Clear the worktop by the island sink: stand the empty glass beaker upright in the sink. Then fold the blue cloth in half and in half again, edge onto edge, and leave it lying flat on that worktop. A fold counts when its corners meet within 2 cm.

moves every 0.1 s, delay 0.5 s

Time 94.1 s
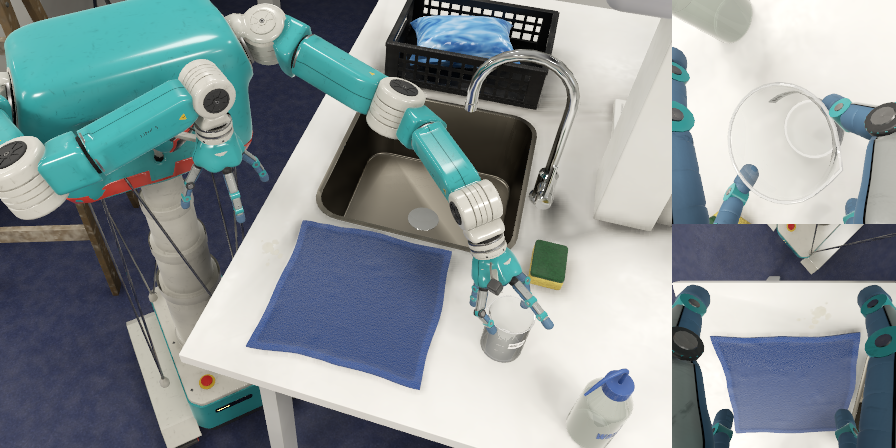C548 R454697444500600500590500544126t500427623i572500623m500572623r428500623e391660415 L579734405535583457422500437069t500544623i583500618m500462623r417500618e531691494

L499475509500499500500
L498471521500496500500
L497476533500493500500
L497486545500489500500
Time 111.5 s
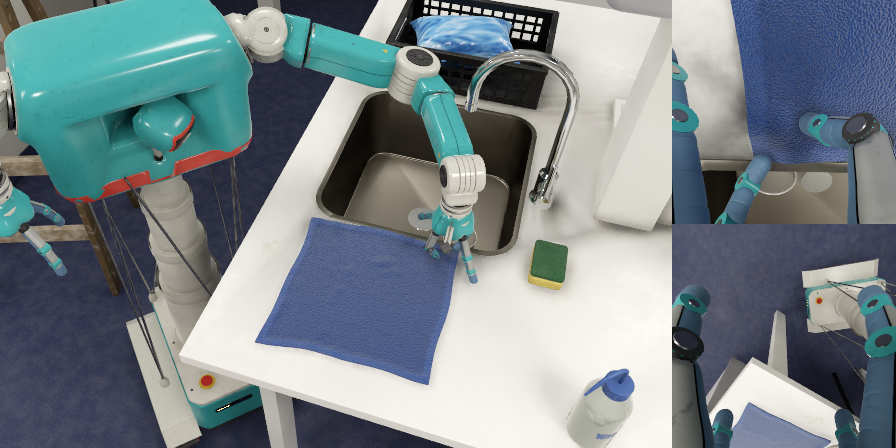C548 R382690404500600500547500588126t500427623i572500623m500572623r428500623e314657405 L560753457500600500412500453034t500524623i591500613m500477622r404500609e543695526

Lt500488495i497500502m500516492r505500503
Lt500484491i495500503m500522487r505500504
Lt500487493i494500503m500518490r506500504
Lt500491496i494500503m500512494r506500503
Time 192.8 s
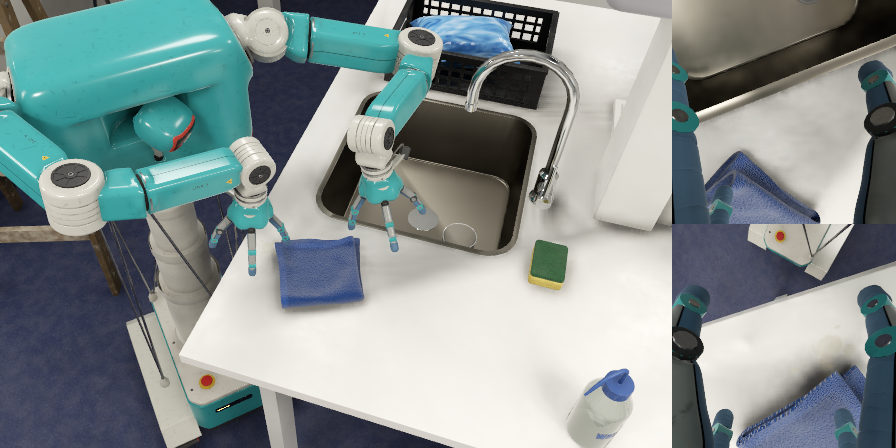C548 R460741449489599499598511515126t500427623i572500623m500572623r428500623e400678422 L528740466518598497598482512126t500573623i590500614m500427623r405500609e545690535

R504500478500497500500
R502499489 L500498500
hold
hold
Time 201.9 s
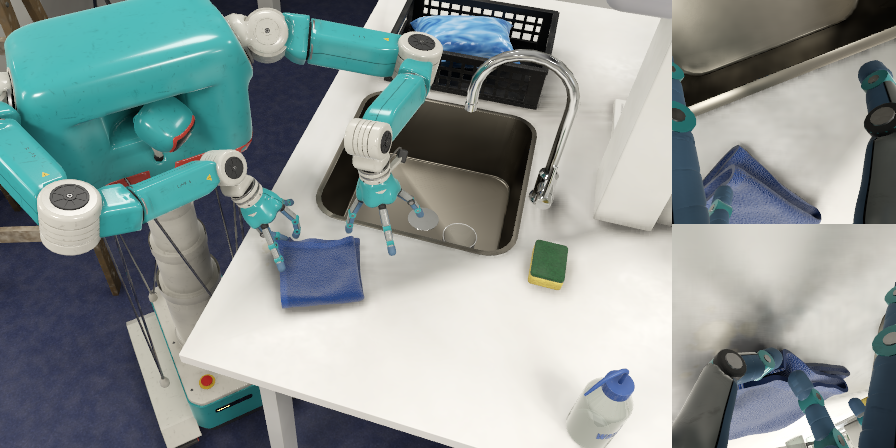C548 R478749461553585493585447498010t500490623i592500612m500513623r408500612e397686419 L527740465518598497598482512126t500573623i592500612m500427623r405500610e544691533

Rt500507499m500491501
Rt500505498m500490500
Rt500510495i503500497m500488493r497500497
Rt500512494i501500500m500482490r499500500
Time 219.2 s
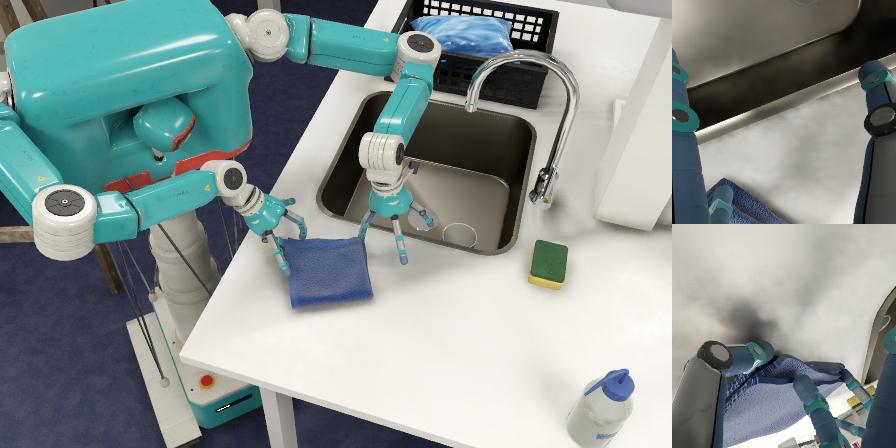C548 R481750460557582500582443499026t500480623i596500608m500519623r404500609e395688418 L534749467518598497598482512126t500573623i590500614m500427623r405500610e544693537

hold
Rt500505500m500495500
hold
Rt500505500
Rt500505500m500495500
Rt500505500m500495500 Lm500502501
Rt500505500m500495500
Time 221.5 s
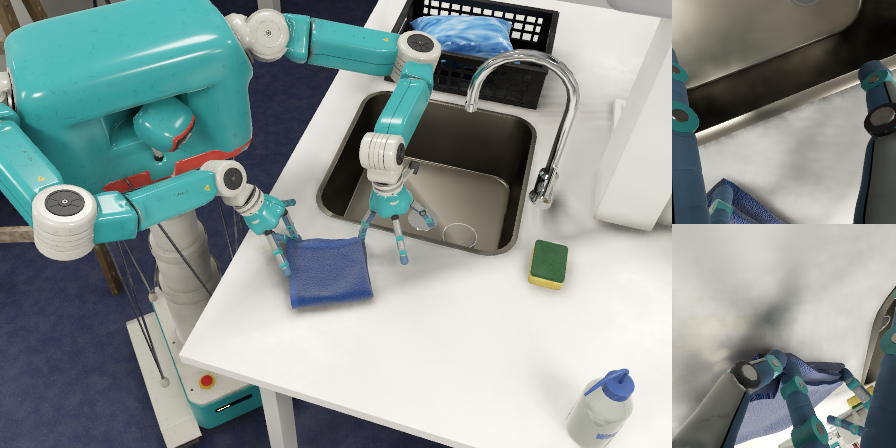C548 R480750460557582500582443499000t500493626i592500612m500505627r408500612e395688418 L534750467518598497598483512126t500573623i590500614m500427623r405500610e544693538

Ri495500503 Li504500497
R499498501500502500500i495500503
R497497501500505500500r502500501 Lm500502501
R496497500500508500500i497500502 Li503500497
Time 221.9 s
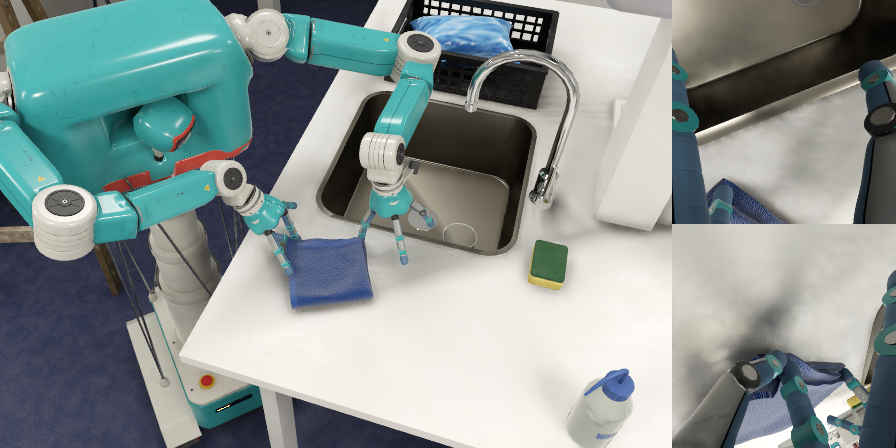C548 R480750460557582500582443499000t500493626i586500617m500505627r413500616e395688418 L534750467518598497598483512126t500573623i590500614m500427623r405500610e544693538

R495497498500510500500i498500501r502500501 Li503500497
R494497498500511500500r503500502e501500501 Li503500497
R494497497500511500500r503500502e501500501 Li502500498
R495498497500510500500e501500501
R496499497500508500500i499500500r501500500
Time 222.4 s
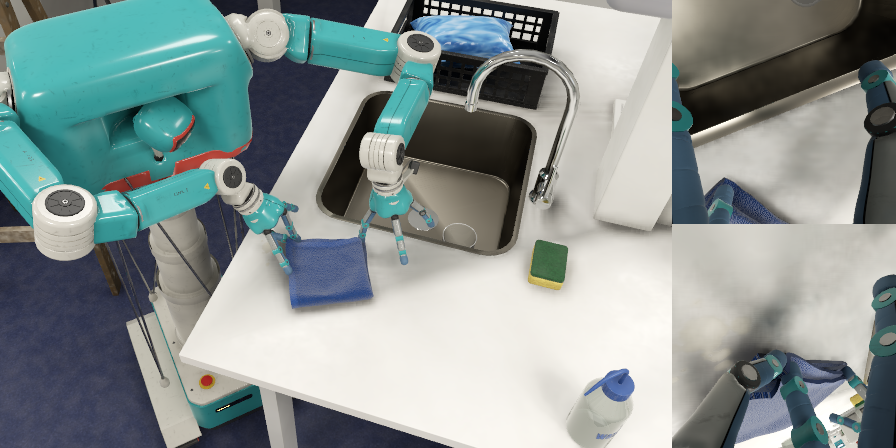C548 R480749460557582497582443495000t500493626i580500620m500505627r416500618e395688418 L534750467518598497598483512126t500573623i593500611m500428623r405500610e544693538

R497499498500506500500 Li502500498
R498498499 Li502500498m500501500
Ri498500501r502500501
Rr504500502 Li502500498
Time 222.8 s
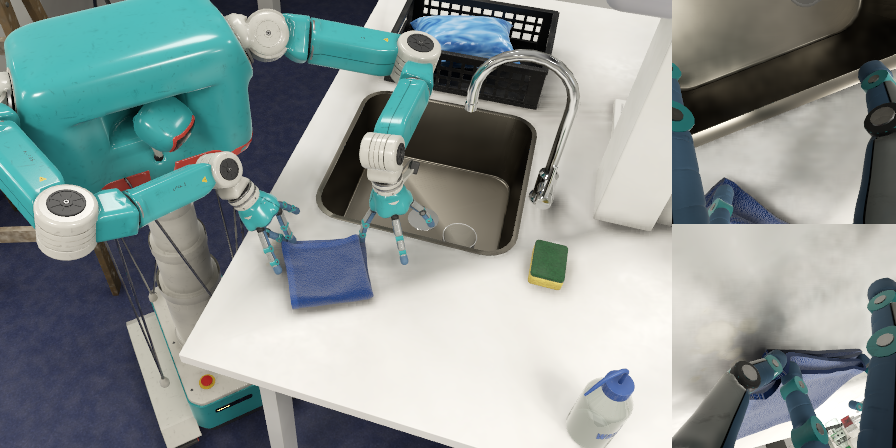C548 R477749459556582488580443482000t500493626i578500621m500505627r418500620e396688418 L534750467518598497598483512126t500573623i593500612m500428623r405500610e544693538

R500499500
Li503500497
Rr502500501
hold
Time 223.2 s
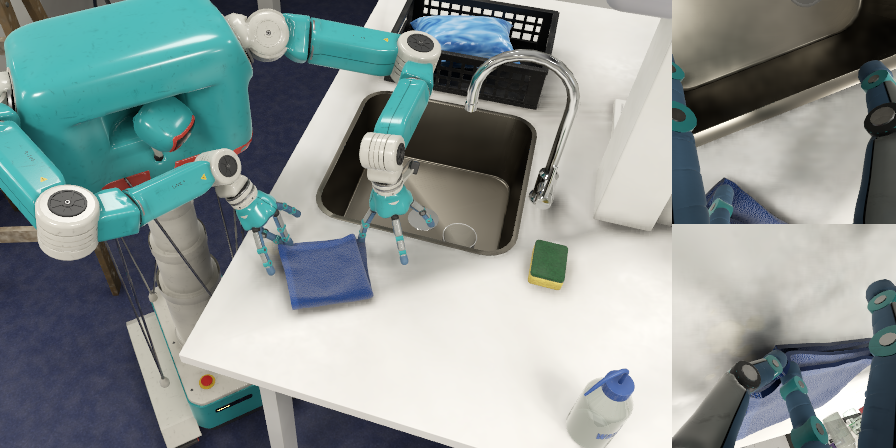C548 R476749458555582484579443476000t500493626i577500621m500505627r419500620e396689418 L534750467518598497598483512126t500573623i591500613m500428623r405500610e544693538

hold
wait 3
R502499501
R503500501
R504500500 L500497500
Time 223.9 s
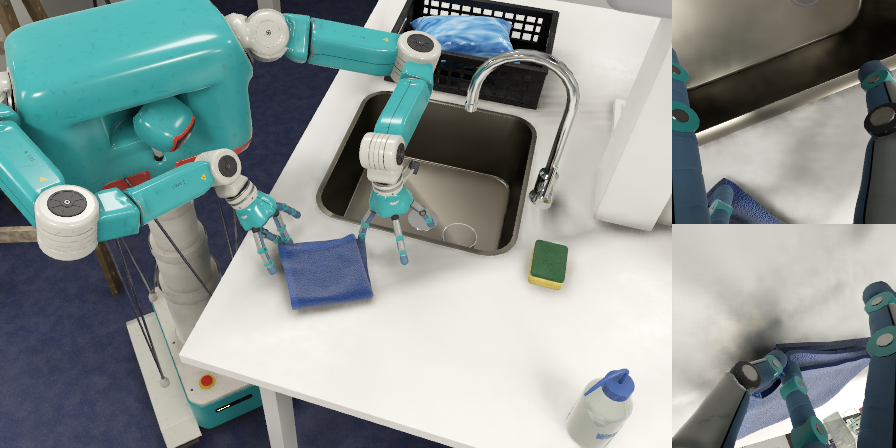C548 R476749458555582484579443476000t500493626i576500622m500505627r424500622e396688418 L534750467518598497598483512126t500573623i590500614m500427623r405500610e544693538

R504499500 L500494501
L500487501
L498480500m500500501
L490479495m500499500
L482483490
L478492488
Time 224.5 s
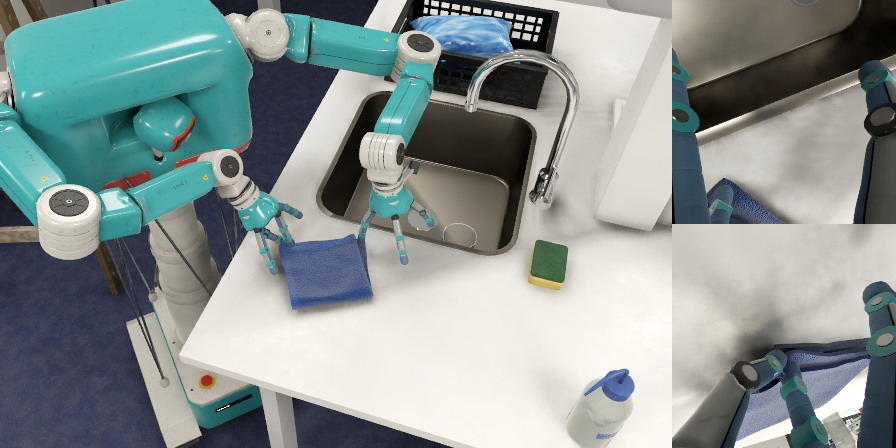C548 R478749457555582484579443476000t500493626i576500622m500505627r424500622e397689419 L534749467518598497598483512126t500573623i590500614m500428623r405500610e544693538

L478501490
R500499501 L484507493
L492510496
L497512499
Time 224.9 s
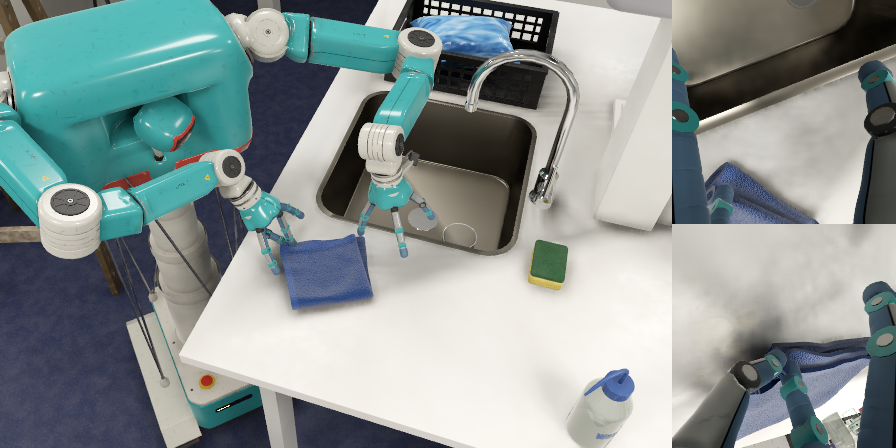C548 R478749457555582484579443476000t500493626i576500622m500505627r424500622e397689419 L532743466518598497598482512126t500573623i590500614m500427624r405500610e545691536

L499512501
L499507501
hold
hold
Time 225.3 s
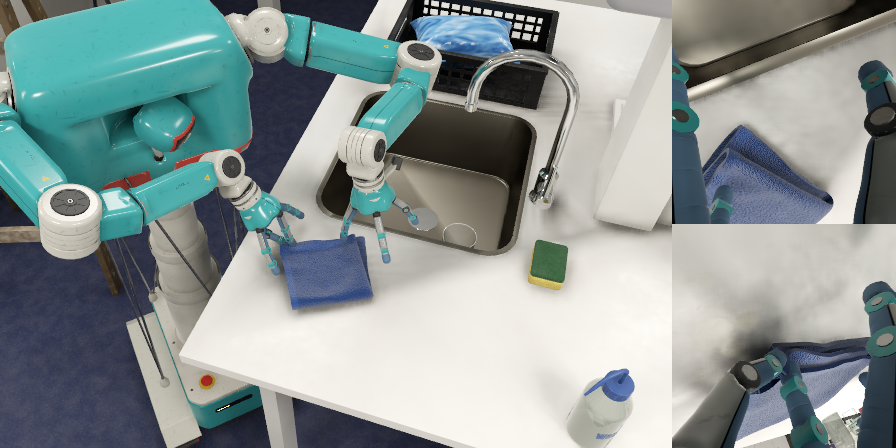C548 R478749457555582484579443476000t500493626i576500622m500505627r424500622e397689419 L523743461518598497598482512126t500573623i590500614m500427623r405500610e543695528

L501499501
L503499502
L506499502
L507499502
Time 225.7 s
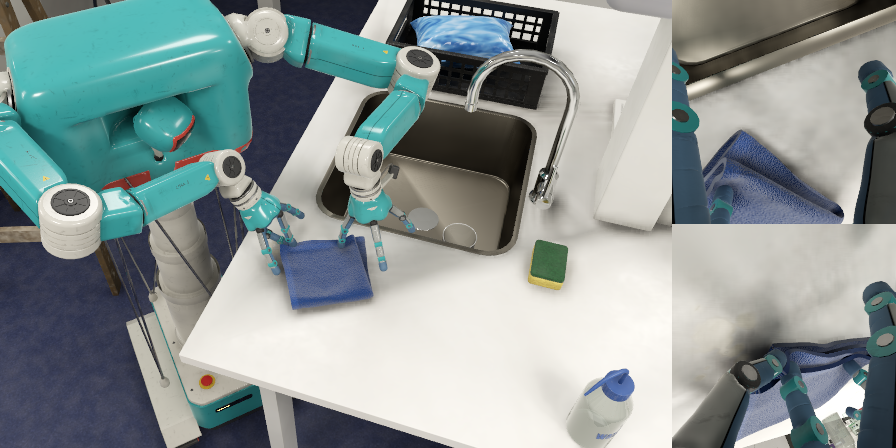C548 R478749457555582484579443476000t500493626i576500622m500505627r424500622e397689419 L523747461518598497598482512126t500573623i590500614m500427623r405500610e543697528

L508500502m500502500
L508500503
L507500503m500503501
L504499502m500504502
hold
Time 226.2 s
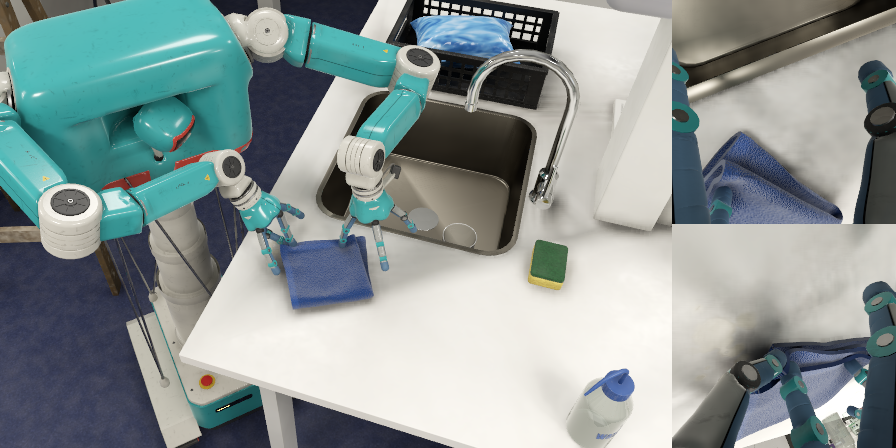C548 R478749457555582484579443476000t500493626i576500622m500505627r424500622e397689419 L524747462518598497598482512126t500573623i590500614m500426623r405500610e543696529

L500499500m500505502
Lm500505502
Lm500505502
R504499500 Lm500505502
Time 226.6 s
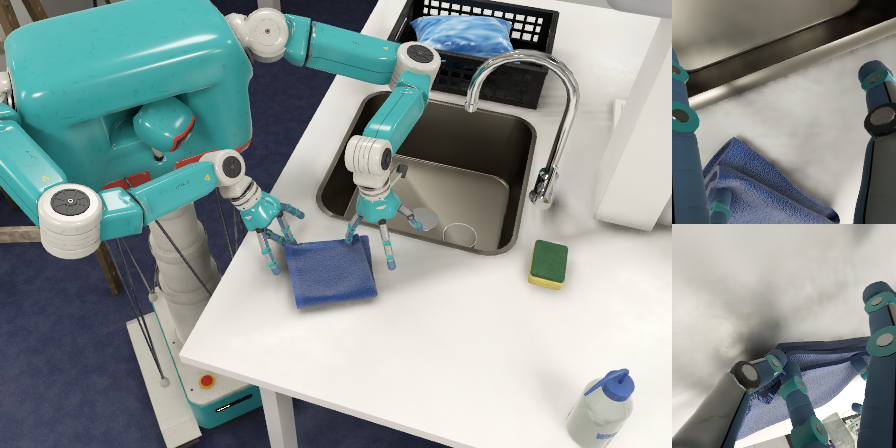C548 R478749457555582484579443476000t500493626i576500622m500505627r424500622e397689419 L528748462518598497598483513126t500573623i590500614m500425622r405500610e543695531

R507500499
R507501499 Lm500505502
R504502499
hold
R500500500 Lm500503501
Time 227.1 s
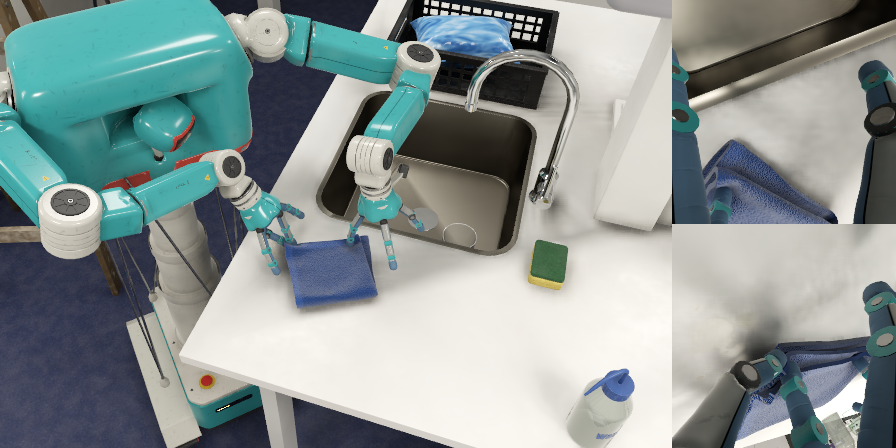C548 R479749457555582484579443476000t500493626i576500622m500505627r424500622e397689420 L528748462518598497598483512126t500573623i590500614m500427623r405500610e543695531

hold
Lm500502501
hold
R500500501 Lm500501501
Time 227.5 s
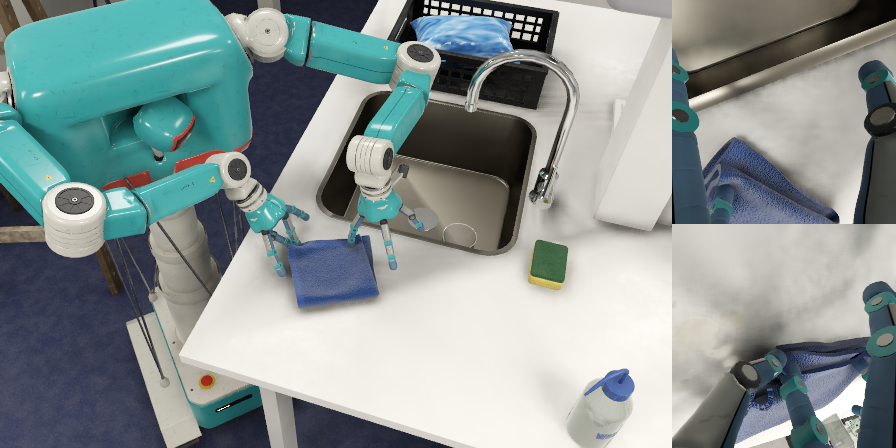C548 R481750457555582484579443476000t500493626i576500622m500505627r424500622e398689421 L528748462518598497598483512126t500573623i590500614m500429624r405500610e543695531

R500501501 L501499501
L503499502m500501500
L504500502m500501500
L505500502m500501500
L506499503
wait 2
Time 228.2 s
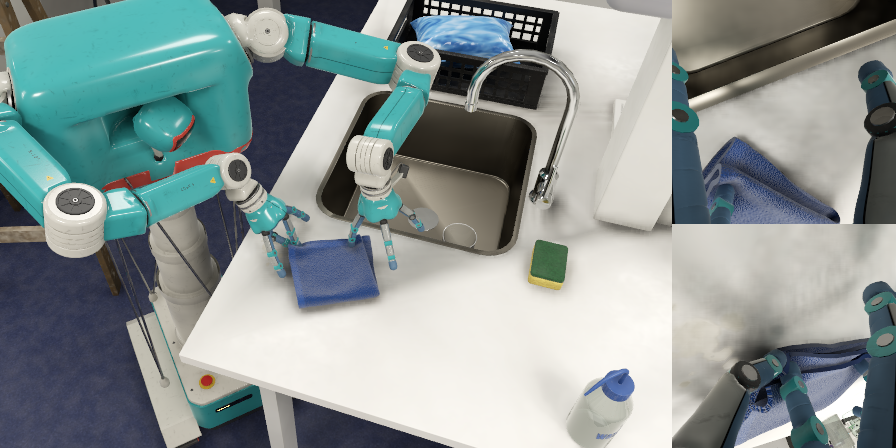C548 R481751457555582484579443476000t500493626i576500622m500505627r424500622e398690421 L528748462518598497598483512126t500573623i590500614m500428624r405500610e543695531

hold
R499496501t500515491i502500499m500481490r499500499 Lm500504502
R499493503t500506495i510500495m500492495r491500495
R499489504t500496496i512500493m500505496r488500493
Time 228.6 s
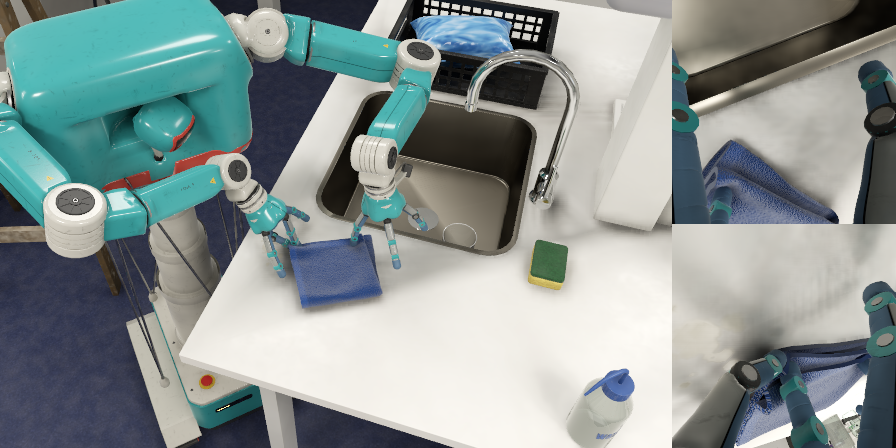C548 R481751457555582484579443476000t500493626i576500622m500505627r424500622e398690421 L530748463518598497598483513126t500573623i590500614m500426623r405500610e544695533

R498486504t500493497i518500488m500510496r482500488 Lm500505502
R494487505500499501500t500493498m500511495r487500491
R490490506500497502500m500510496r491500493
R487496505500495502500i504500496m500505499r496500496
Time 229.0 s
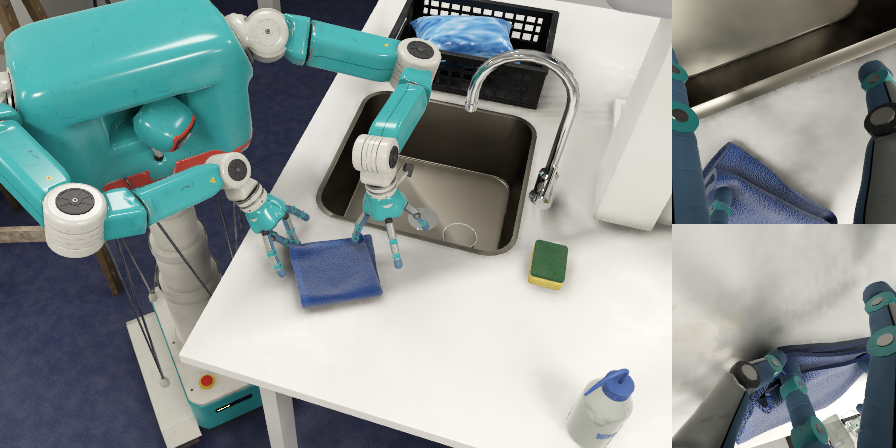C548 R481750457555582484579443476000t500493626i576500622m500505627r424500622e398690421 L530748463518598497598483513126t500573623i590500614m500426623r405500610e544695533

R486500504500495502500m500501501r498500498
R490501503500497502500 Lm500503501
Rt500501500
Ri502500498
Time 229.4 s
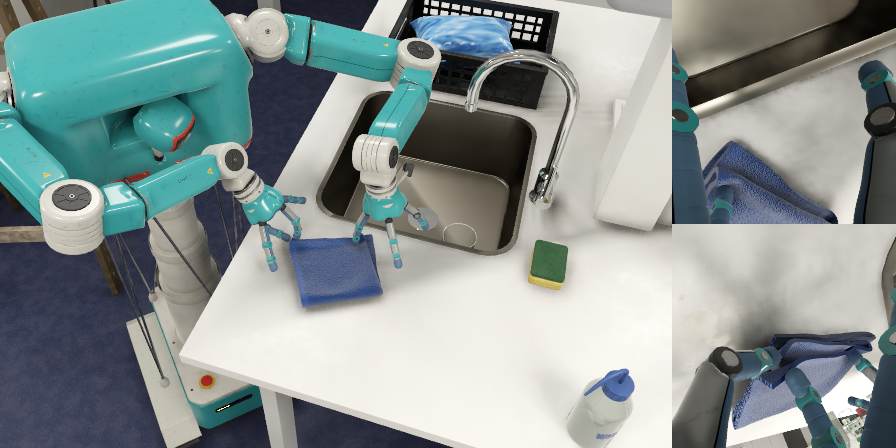C548 R479745459554583485579444477013t500486623i594500611m500512623r407500611e398687420 L530748463518598497598483512126t500573623i590500614m500428623r405500610e544695533

Ri502500498m500499500 Lm500502500
R501499501i502500498
R509499500i502500498
R517499499i502500498
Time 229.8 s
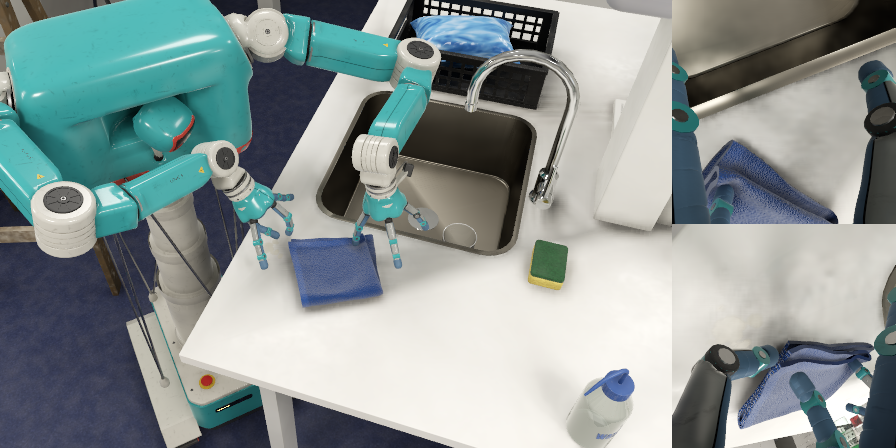C548 R475745460553584488582446482016t500485623i593500611m500515623r404500608e396686418 L530748463518598497598483512126t500573623i590500614m500428624r405500610e544695533

R522499499i502500498e510499510 Lm500501501
R521500499e511498511
R516503499 Lm500501501
R509506499
R504507499
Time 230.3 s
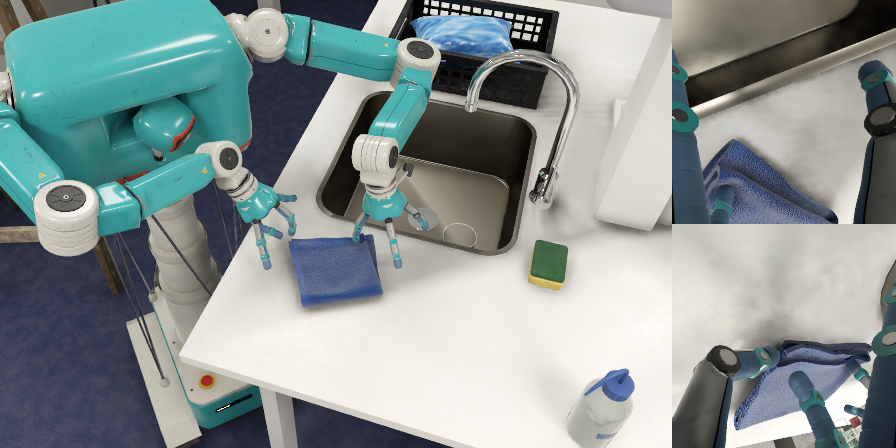C548 R477745460553584488582446482015t500486623i591500613m500514623r404500608e397686419 L530748463518598497598483512126t500573623i590500614m500428623r405500610e544695533

R502506499
R500506500
R500505501 Lm500499500
R500503501
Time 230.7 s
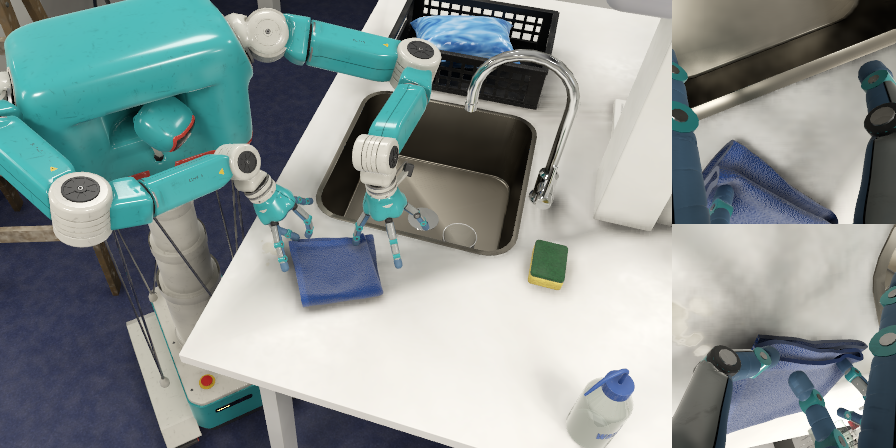C548 R485747459552584488582446482015t500486623i590500614m500514623r404500608e401687424 L531748463518598497598483512126t500573623i590500614m500428623r405500610e544695533

Rt500498501
hold
Rt500497502
L500500500
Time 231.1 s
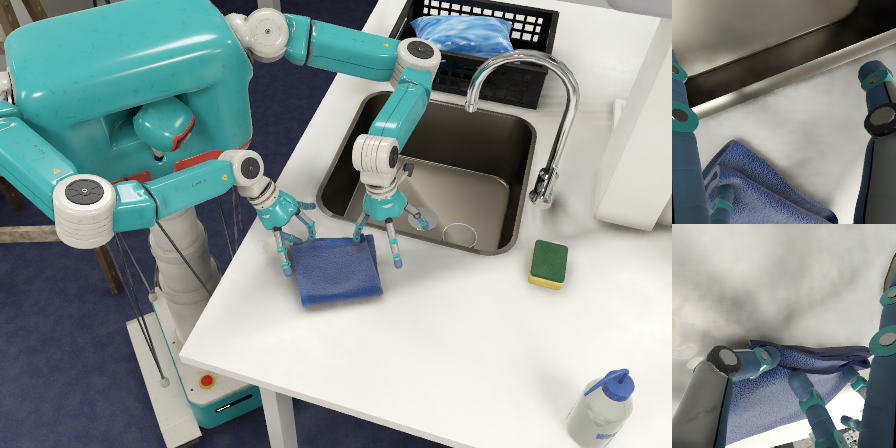C548 R486750459553584488582446482014t500487622i590500614m500514623r404500608e401688424 L530748463518598497598483512126t500573623i590500614m500428624r405500610e544694533

L503500501m500500499
Rt500496502 L506499502
L508499502
Rt500495502 L508500502
L505499502
L502499501m500504502
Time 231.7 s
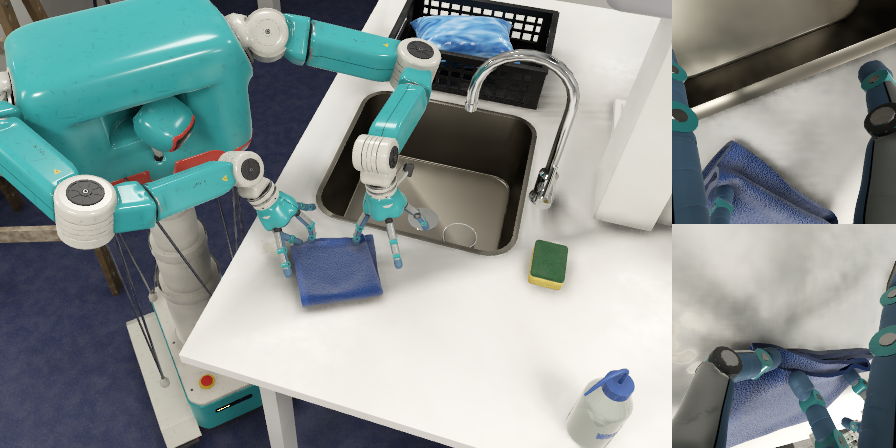C548 R486750459553584488582446482013t500488623i590500614m500514623r404500608e401689424 L531748463518598497598483512126t500573623i590500613m500427623r405500610e544694533

Rt500495502
Lm500505503
Rt500494502 Lm500506503
hold
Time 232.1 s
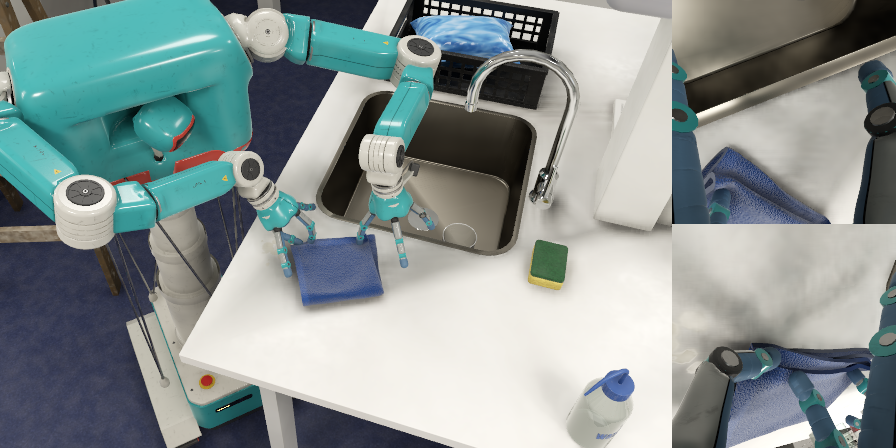C548 R486750459553584488582446482014t500487623i590500614m500514623r404500608e401689424 L534748464518598497598483512126t500573623i591500613m500424621r405500610e544694535

L502499501m500506502
L504499502m500506502
L506499502m500507502
L506499502
Lm500505502
hold
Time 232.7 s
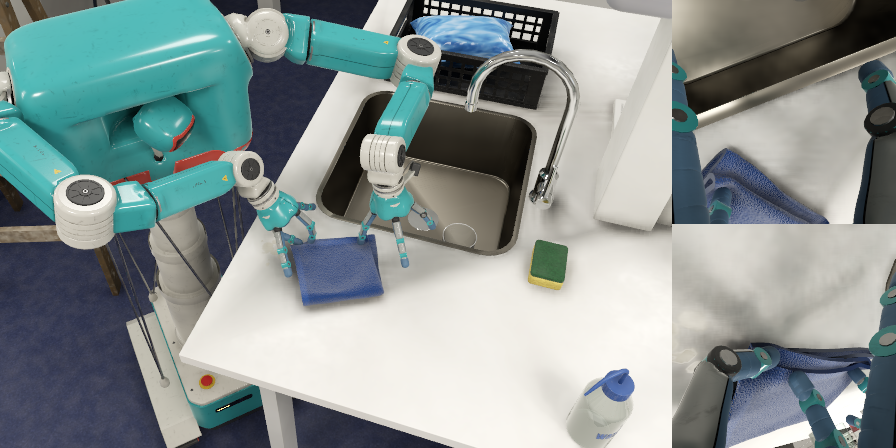C548 R486750459553584488582446482015t500486623i590500614m500514623r404500608e401689424 L534748464518598497598483512126t500573623i591500613m500425622r405500610e544694535

Lm500503501
Rt500494503 Lm500502501
L500498500
R499500500 L499494500m500501501
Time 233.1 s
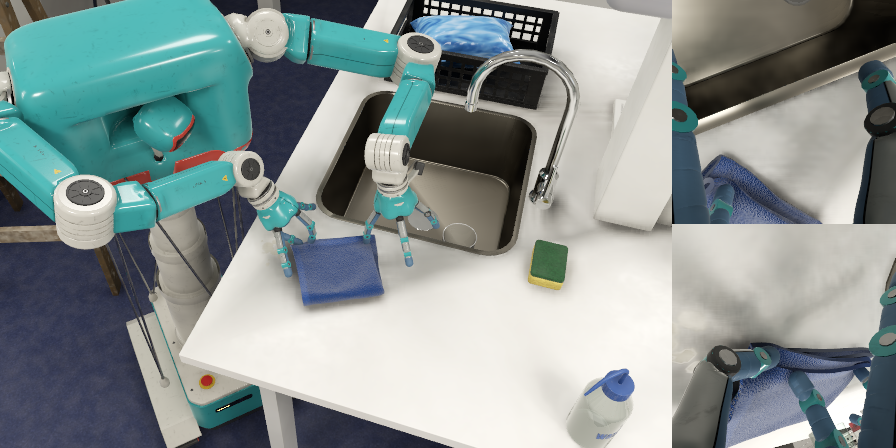C548 R486750459553584488582446482015t500486623i590500614m500514623r404500608e401689424 L536748465518598497598483512126t500573623i591500613m500429624r405500610e544693536

L499490500
R499497500 L501484501m500500501
R499493501 L502480501m500498499
R499489501 L502479501
R497486501 L502479501
R489489502t500501499 L502487501
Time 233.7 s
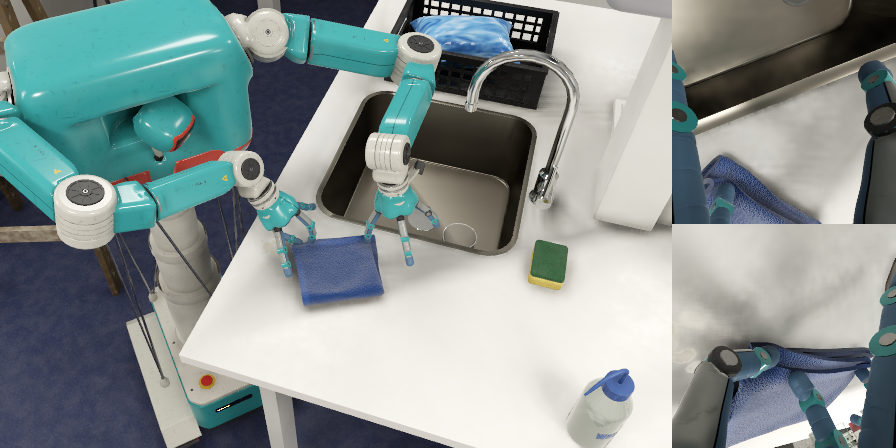C548 R486750459553584488582446482015t500486623i590500614m500514623r404500608e401689424 L536746464518598497598482512126t500573623i591500613m500430624r405500610e544692536

R481493504t500504498
R478497504t500505498
R480498504 L499498500m500499500
R488498503
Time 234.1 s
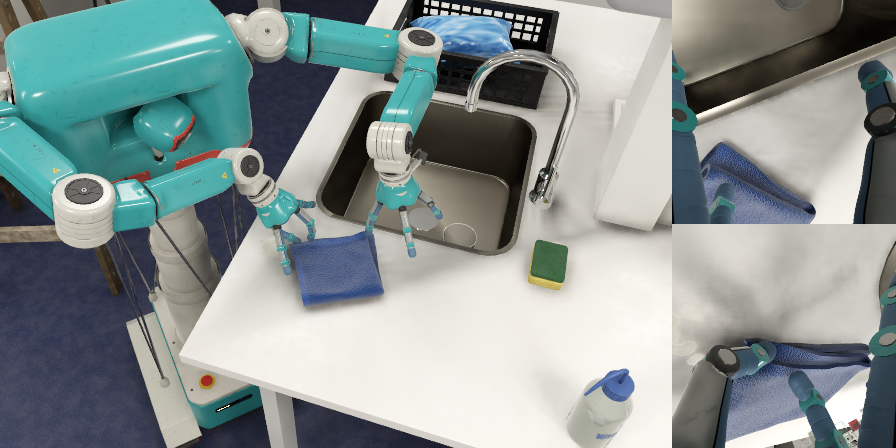C548 R486747459553584488582446482020t500481625i590500614m500514623r404500608e401687423 L537739465518598497598482512126t500573623i591500613m500429624r405500610e545688536

Re499496498
hold
R500499500 L500499501
R500499499
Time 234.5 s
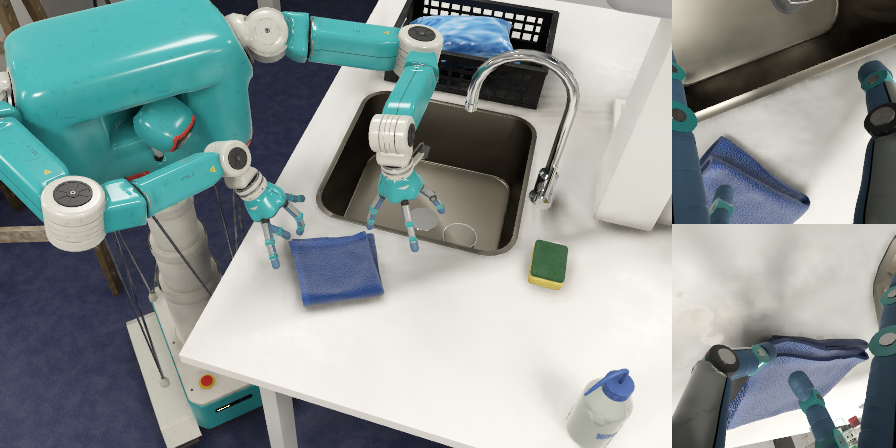C548 R478745461553584488582446482016t500485624i590500614m500514623r404500608e397686419 L538737465518598497598482512126t500573623i591500613m500428623r405500610e545688536

R500499492
R500499484
R500499477e488496490
R499499474e486496489
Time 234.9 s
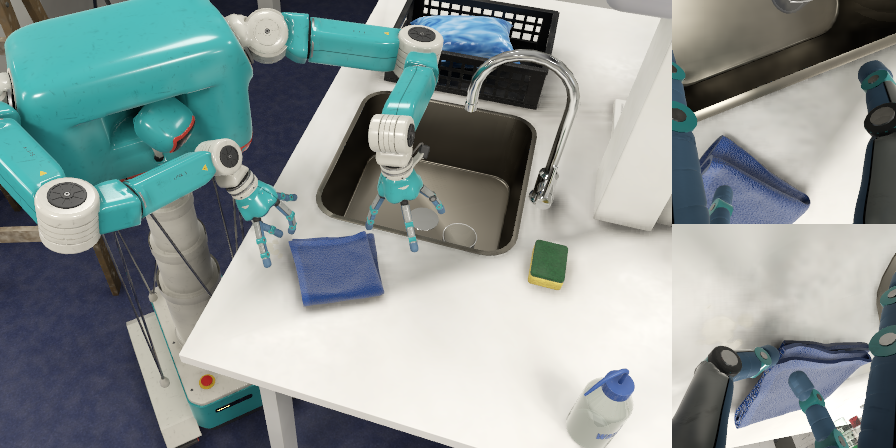C548 R476745461553584488582446482015t500486624i590500614m500514623r404500608e397685419 L537737464518598497598482512126t500573623i591500613m500427623r405500610e545688536

R499499477e489497491 Li503500497
R499500483
R500498491 Li502500498
R500498497 Li503500498
